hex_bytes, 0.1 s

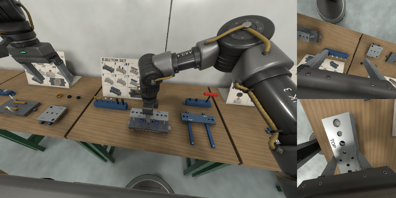R 3 452 318, 0 100 0, 14 0 99, 58. L -361 218 321, 0 100 0, -100 0 9, 110. Base. Camera 579, 0 72 70, 100 0 0

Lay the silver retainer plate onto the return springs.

7FB8008238008008008BE800800800800800800000800800800
